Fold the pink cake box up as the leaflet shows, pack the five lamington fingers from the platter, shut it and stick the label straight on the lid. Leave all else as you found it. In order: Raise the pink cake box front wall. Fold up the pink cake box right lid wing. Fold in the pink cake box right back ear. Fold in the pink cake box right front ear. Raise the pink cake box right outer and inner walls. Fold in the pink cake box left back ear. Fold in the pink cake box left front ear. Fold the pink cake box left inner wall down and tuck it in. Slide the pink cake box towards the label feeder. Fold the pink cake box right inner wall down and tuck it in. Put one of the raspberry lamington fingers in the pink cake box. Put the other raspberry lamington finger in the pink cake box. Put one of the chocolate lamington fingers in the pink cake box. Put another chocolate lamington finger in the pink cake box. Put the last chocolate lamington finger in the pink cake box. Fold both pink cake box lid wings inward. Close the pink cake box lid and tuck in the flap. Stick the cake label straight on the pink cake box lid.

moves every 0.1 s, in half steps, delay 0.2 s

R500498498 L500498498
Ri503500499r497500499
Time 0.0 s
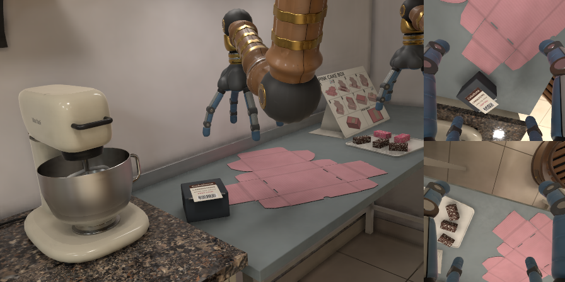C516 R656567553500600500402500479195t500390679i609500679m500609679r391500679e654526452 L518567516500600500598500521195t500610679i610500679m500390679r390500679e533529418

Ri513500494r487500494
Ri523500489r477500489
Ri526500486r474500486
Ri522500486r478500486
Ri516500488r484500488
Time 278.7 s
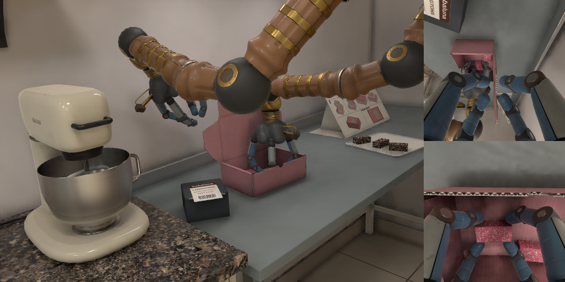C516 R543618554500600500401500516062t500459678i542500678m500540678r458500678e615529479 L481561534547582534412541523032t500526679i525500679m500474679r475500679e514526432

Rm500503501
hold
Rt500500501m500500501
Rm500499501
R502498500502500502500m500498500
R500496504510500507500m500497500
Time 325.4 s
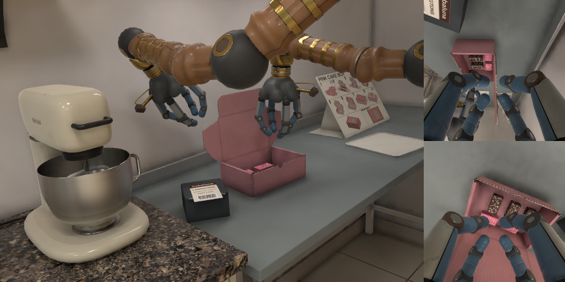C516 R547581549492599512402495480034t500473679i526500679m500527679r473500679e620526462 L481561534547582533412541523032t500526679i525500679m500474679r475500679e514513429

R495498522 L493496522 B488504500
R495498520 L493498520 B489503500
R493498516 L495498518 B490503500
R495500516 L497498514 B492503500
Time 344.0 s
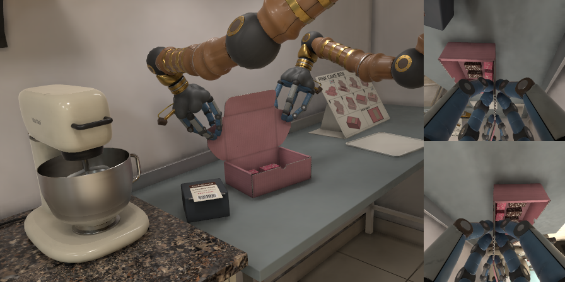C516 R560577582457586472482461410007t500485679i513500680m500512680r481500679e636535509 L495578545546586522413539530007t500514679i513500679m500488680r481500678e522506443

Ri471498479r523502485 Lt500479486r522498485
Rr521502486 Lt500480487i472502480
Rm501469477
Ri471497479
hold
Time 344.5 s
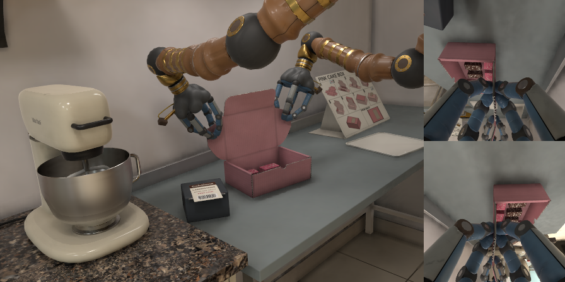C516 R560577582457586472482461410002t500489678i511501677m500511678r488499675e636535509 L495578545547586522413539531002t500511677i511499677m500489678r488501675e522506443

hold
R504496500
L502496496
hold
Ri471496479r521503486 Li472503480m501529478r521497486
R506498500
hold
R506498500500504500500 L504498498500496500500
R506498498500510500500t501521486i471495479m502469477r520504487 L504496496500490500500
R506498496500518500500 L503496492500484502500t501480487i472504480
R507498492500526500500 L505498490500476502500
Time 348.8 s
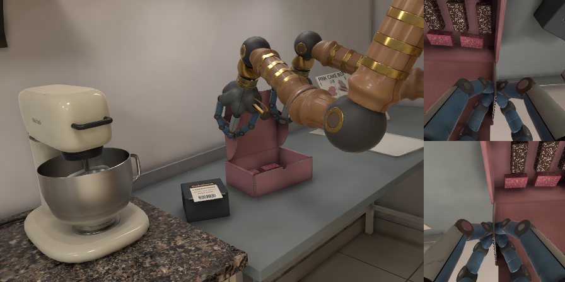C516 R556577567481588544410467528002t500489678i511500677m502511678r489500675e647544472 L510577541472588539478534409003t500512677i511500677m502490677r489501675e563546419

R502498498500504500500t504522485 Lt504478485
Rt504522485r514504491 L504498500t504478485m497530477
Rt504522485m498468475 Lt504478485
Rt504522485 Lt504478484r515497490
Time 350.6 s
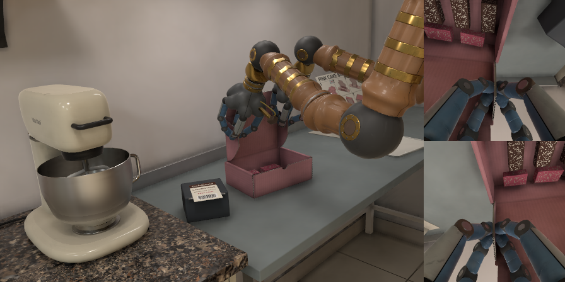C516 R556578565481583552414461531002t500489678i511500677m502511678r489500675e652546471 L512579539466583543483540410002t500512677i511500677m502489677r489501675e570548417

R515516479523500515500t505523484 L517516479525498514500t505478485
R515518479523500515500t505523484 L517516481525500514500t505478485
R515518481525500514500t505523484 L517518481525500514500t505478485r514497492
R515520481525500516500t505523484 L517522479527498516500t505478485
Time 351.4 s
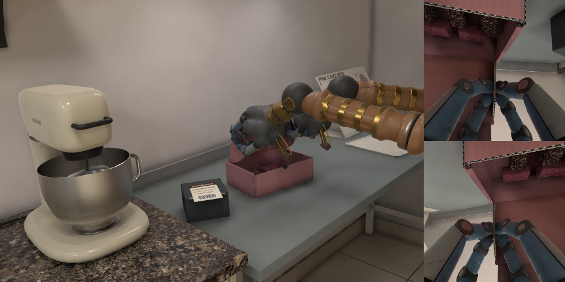C516 R562585556466553578425435512002t500489678i511500677m501511678r489500676e687555485 L517585531451554569472565429002t500511677i511500677m501490677r489501675e622554409

R509526485523500515500t505523484e518500503 L509526481525500514500t505478485
R507522488519500511500t505523484 L507522486521500511500t505478485
R505516492515500509500t505523484 L503516488515498509500t505478485
R504510494510500507500t505523484 L499508492508498505500t505478485
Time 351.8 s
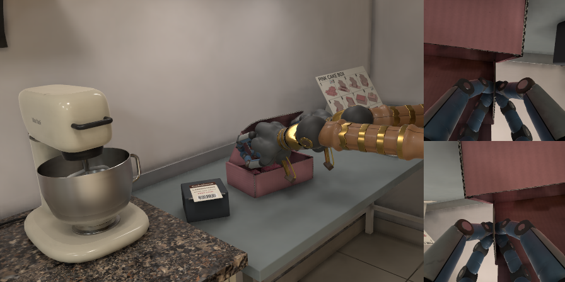C516 R564590553461534586433426499002t500489678i511500677m501511678r489500676e694555490 L519590528446534577464573443002t500511677i511500677m501490677r489501675e631552402

R504506498t505523484 L500502496506498502500t505478485
Rt505523484 L500500498t505478485
Rt505523484r511504493 Lt505478485
Rt505523484 L500498498500500500500t505478485
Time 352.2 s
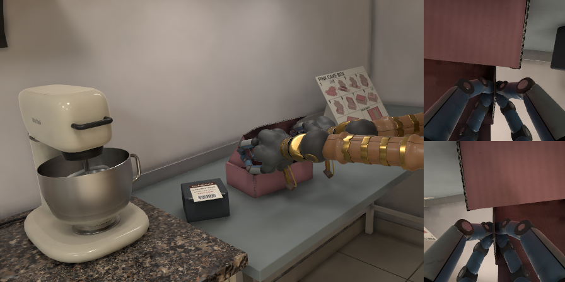C516 R564592552460527587436424494002t500489678i511500677m501511678r489500676e695555490 L519592527444527578462575447002t500511677i511500677m501490677r489501675e629553397

Rt505523484 Lt505478485
Rt503514491i481496488m497479486r507503496 Lt505478485
Rt501502498i496499498m500496498r501500499 Lt505478485
Rt500499500i501500500m500501500r499500500 Lt505478485
Rt500499500i501500500m500501500r499500500 Lt505478485
Rt500498500i501500499m499501499r498500500 Lt505478485
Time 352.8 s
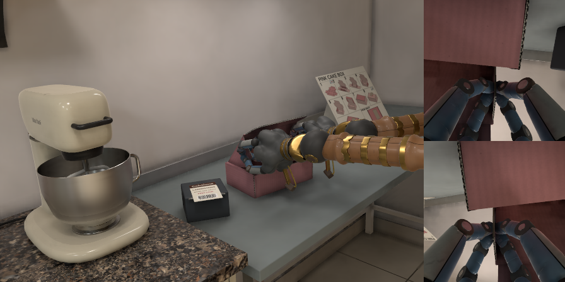C516 R564592552460527587436424494004t500488678i512501678m502511678r488500676e695555490 L519592527444527578461575447002t500511677i511500677m501490677r489501675e629553397

Rt500498500i501500499m499502499r497500500 Lt505478485
Rt500491500i507499500m498509500r491500501 Lt505478485
Rt500487500i510499501m497514500r488500502 Lt505478485i472506479
Rt500486500i510499501r490500503 Lt505478485
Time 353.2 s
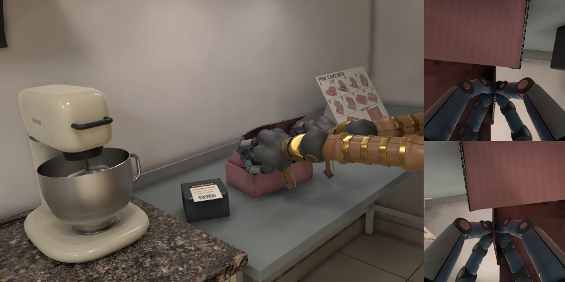C516 R564592553460527588436424494009t500486678i514501678m502514678r486500676e695555490 L519592527444527578462575447002t500511677i511500677m501490677r489501675e629553397

Rt500490500m499506501r495500502 Lt505478485
Rt500495500m500501501 Lt505478485r513496492
Rt500502501r499500501 Lt505478485
Rt500504500 Lt505478485i472507479
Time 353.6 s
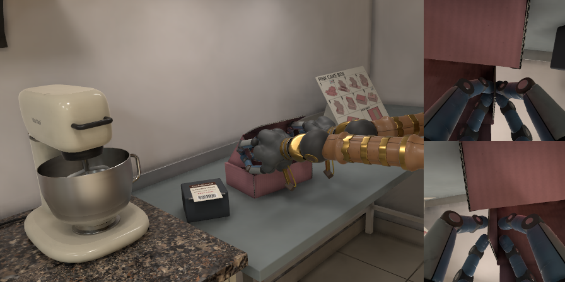C516 R564592553460527588436424494036t500471678i524500678m500527678r475500678e695555490 L519592527444527578462575447002t500511677i511500677m501490677r489501675e629553397

Rt500504500 Lt505478485
Lt505478485
Rt500501500 Lt505478485
R502498498502498498500 Lt505478485
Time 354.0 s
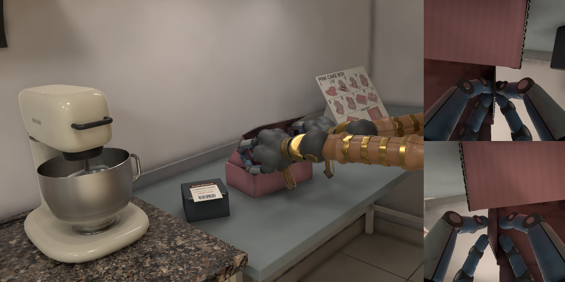C516 R564592553460527588436424494033t500473679i525500679m500526679r474500679e695555490 L519592527444527578462575447002t500511677i511500677m501490677r489500675e629553397

R504498498504496496500 Lt505478485
R508496497503492492500 Lt505478485
R514496497505486488500 Lt505478485
R521494489505484486500i501500500m500501500r499500500 Lt505478485
R528492472503488488500 Lt505478485
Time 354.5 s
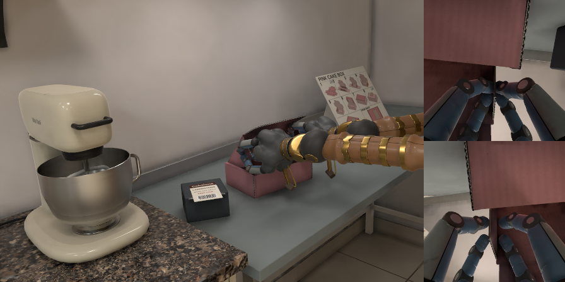C516 R565592552458527587433426491033t500474679i525500679m500526679r474500679e697555492 L519592527444527578462575447002t500511677i511500677m501490677r489500675e629553397

R535486454499494492500t500498500i503500500m500502500r498500500 Lt505478485
R538478441494498494500 Lt505478485
R536472442490500493500t500496500i504500500m500503500r497500500e525494522 Lt505478485
R529470454483502489500 Lt505478485
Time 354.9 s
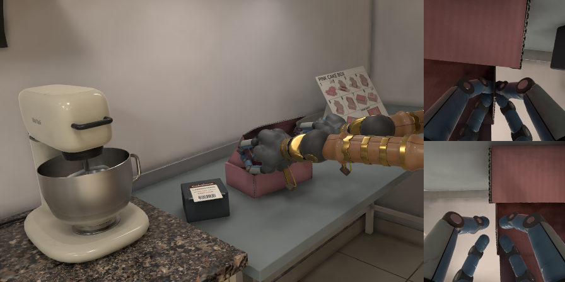C516 R570590547453529583428432483034t500474679i526500679m500527679r473500679e706553499 L519592527444527578462575447002t500511677i511500677m501490677r489501675e629553397

R524472466477502487500t500496500i504500500m500504500r496500500 Lt505478485
R520472473473502486500 Lt505478485
R517470477473502486500t500497500i504500500m500504500r496500500 Lt505478485
R513470479475502486500 Lt505478485
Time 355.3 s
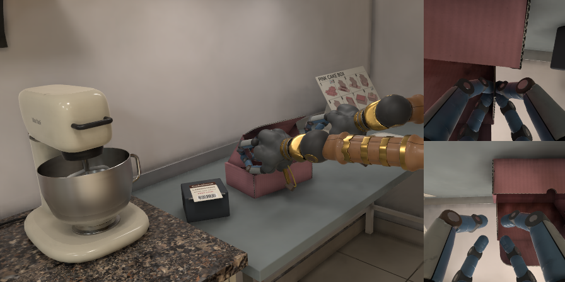C516 R577585536455543578423436491041t500469679i530500679m500530679r470500679e711552502 L519592527444527578462575447002t500511677i511500677m501490677r489501675e629553397

R511470485475502484500t500497500i504500500m500504500r496500500 Lt505478485
R505470488473500484500t500497500 Lt505478485
R501468490473500486500t500496500i504500500m500504500r496500500 Lt505478485
R497464492475502486500 Lt505478485
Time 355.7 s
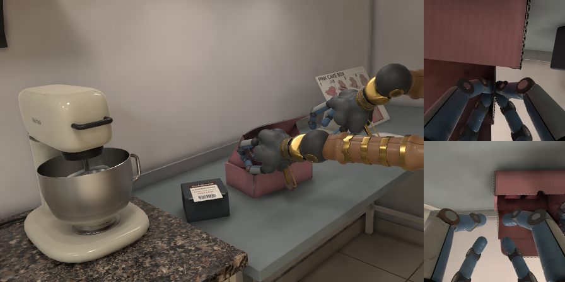C516 R581579532461562568416445503048t500466679i534500678m500534679r466500679e709553499 L519592527444527578462575447002t500511677i511500677m501490677r489501675e629553397

R494462492475502486500t500496500i504500500m500504500r496500500 Lt505478485
R492460493473502484500 Lt505478485
R490458495475502484500t500496500i504500500m500505500r495500500 Lt505478485
R486462495475500486500 Lt505478485i472508479
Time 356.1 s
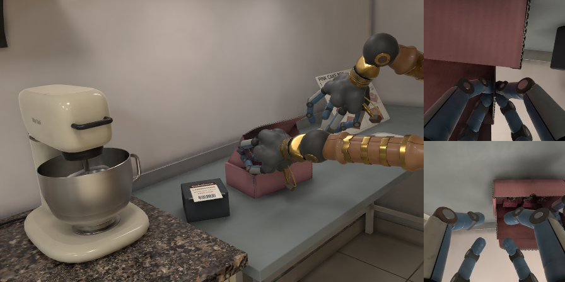C516 R580573529469578554411456512056t500462679i538500678m500537679r463500679e699555492 L519592527444527578462575447002t500511677i511500677m501490677r489501675e629553397

R486464495475500486500t500496500i504500500m500504500r496500500 Lt505478485
R484468495475502484500m500503500 Lt505478485
R480470497477502485500t500496500i505500500m500504500r496500500e392478447 Lt505478485
R478476499481502489500e400472434 Lt505478485
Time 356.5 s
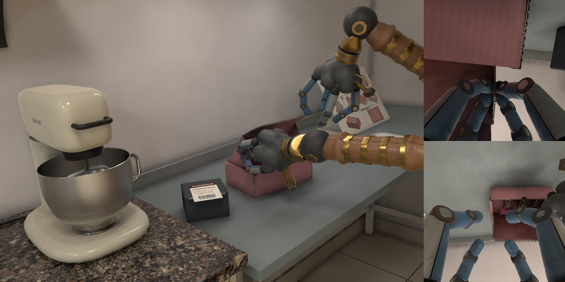C516 R578565528479590537407470520065t500458679i542500679m500542679r458500679e680554481 L519592527444527578462575447002t500511677i511500677m501490677r489501675e629553397

R480484499485500491500e405464420 Lt505478485
R482490499485500491500t500498500i502500500m500502500r498500500e404454412 Lt505478485
R472494502485502489500t500497500i502500500m500503500r497500500e397444430 Lt505478485
R458494509483502489500i502500500e389434453 Lt505478485
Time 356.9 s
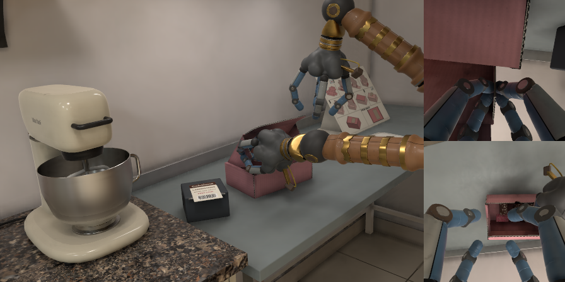C516 R573560527487597523405482524072t500454679i546500679m500546679r454500679e658549467 L519592527444527578462575447002t500511677i511500677m501490677r489500675e629553397

R449490515483500489500t500497500i503500500m500504500r497500500e382426471 Lt505478485
R437490520481500487500t500497500i503500500r497500500e379416492 Lt505478485
R429490525481502487500e381410516 Lt505479485
R424496529483502489500t500498500i502500500m500502500r498500500 Lt505478485m495529477
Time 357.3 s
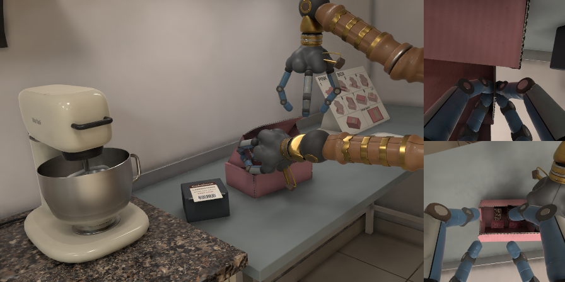C516 R565559528495600508404493525078t500451679i548500679m500549679r452500679e634534456 L519592526444527578462575447002t500511677i511500677m501490677r489500675e629553397

R422506533485500491500e415428552 Lt505478485
R436520534488500493500e429430545 Lt505478485
R452528529490500497500i501500500e442434532 Lt505478485
R475532516e465456510 Lt505478485
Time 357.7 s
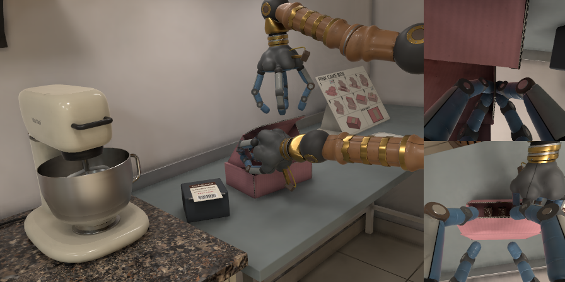C516 R548559533505600493404507526083t500448679i551500679m500551679r449500679e611516463 L519592526444527578462575447002t500511677i511500677m501490677r489500675e629553397

R496532502 Lt505478485m495529478
R506522496 Lt505478485
R506508500502502500500 Lt505478485
Lt505478485
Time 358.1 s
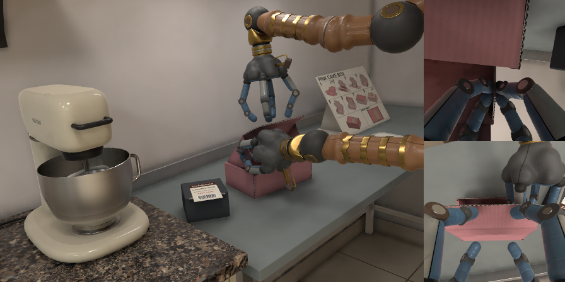C516 R541566537507599487404510525084t500448679i552500679m500552679r449500679e603507466 L519592526444527578462575447002t500511677i511500677m501490677r489501675e629552396

Lt505478485
Lt505478485
Rt500500501 Lt505478485
Lt503488493i483504490m497517489r507498496
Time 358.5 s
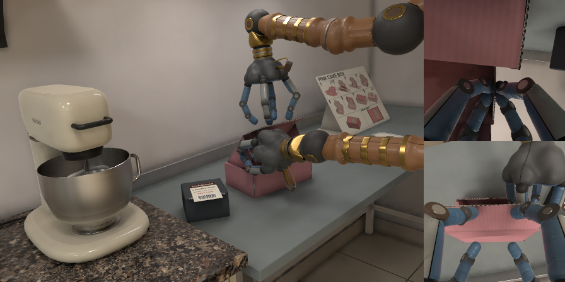C516 R541567537508599488404511526084t500448678i552500679m500552679r449500679e604507466 L519592526444527578462575447002t500511677i511500677m501490677r489501675e629552396

Lt500499499i498500499m500502499r501500499
Lt500501500i501500500m500499500r499500500
Lt500501500i501500500m500499500r498500500
Rt500499500 Lt500502499i501501499m499499499r498499500
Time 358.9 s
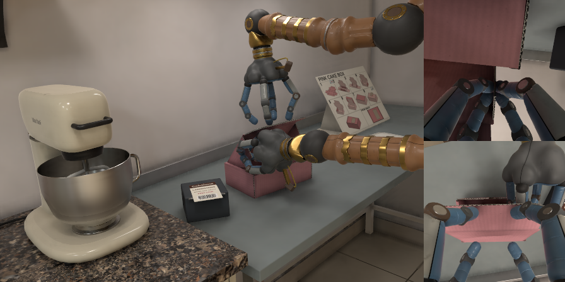C516 R541567537508599488404510526083t500449679i552500679m500552679r449500679e604507466 L519592526444527578462575447005t500513678i512500678m502489678r488501676e629552396

Lt500502499i502501499m499498499r497499500
Lt500509500i508500500m499490500r490499501
Lt500512501i511500501m498486500r487499502
Lt500513501m498488501
Lt500510501m499494501r495500502
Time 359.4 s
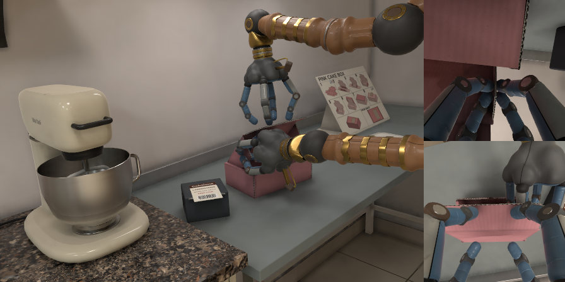C516 R541567537508599488404510526084t500448679i552500679m500552679r449500679e604507466 L519592526444527578462575447012t500517677i515500677m501485677r484500676e629552397

L502496500498502502500t500504501i503500501m499497502
Rt500500499 L500496498496506504500t500498501m499497502
L499496492495510508500t500495500
L501496484491514513500
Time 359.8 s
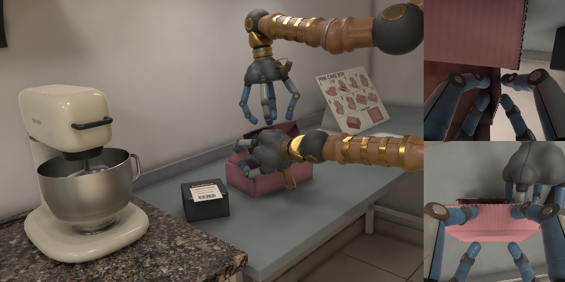C516 R541567537508599488404511526084t500448679i552500679m500552679r449500679e604507466 L519592526444527579461575446036t500531679i525500678m500475678r474500678e629553396

L510494471491514511500t500499499i502500500m500499500r499500500
L525486450492508505500t500501500
L534478438492504499500t500502500i503500500m500499499r497500500
Rt500500501 L530474436490506495500
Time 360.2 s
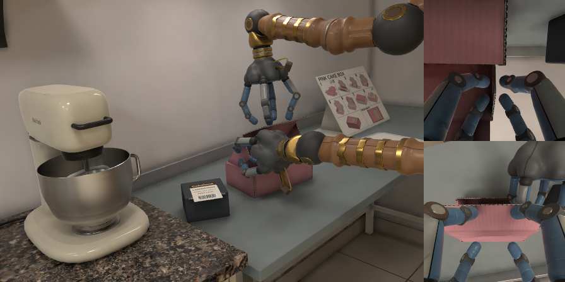C516 R541567537508599488404510526084t500448678i552500679m500552679r449500679e604508466 L519591523450528582451569446033t500526679i526500679m500473679r474500678e625553390

L516470443486508493500t500503500i503500500m500498500r497500500e520492473
L499468452481510491500
L485470459479512487500t500503500i503500500m500497500r497500500
L476472467477514487500m500497500
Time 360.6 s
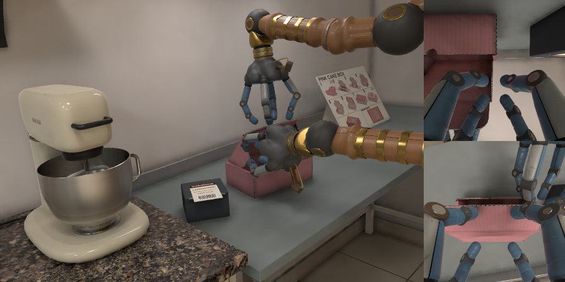C516 R541567536507599488404510526083t500449679i552500679m500552679r449500679e604508466 L525586509454536581450565443037t500528679i529500679m500472678r472500678e634550382

Rt500499500 L473476478475514490500t500503500i503500500m500496500r497500500
L471480488478516493500
L466484496478520495500t500503500i503500500m500497500r497500500
L458484507478522497500
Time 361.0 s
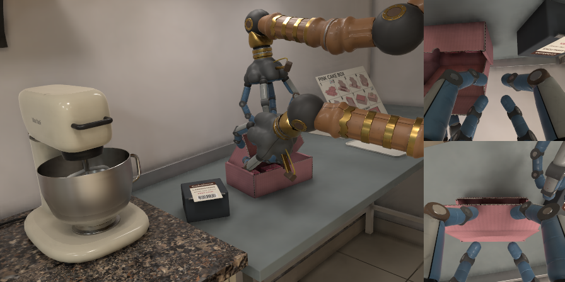C516 R541567537508599488404511526084t500448679i552500679m500552679r449500679e604508466 L521581502466553578450559437043t500531679i531500679m500469679r469500678e629552384

L453486511480522499500t500502500i503500500m500497500r497500500
L451488515480522499500m500498500
L451488519480522501500t500502500i503500500m500497500r497500500
L455490523478522501500t500502500
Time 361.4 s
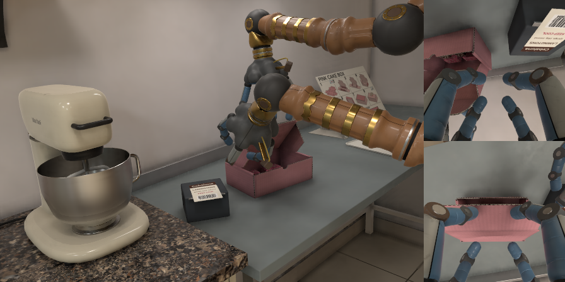C516 R541567537507599488404510526084t500448679i552500679m500552679r449500679e604508466 L512579502479565573441551437049t500534679i534500679m500466679r466500678e613555394

L464492526480522499500t500503500i503500500m500497500r497500500
L470492530482522499500i502500500
L474496532484524501500t500503500i503500500m500497500r497500500
Rt500501500 L476498538488526503500
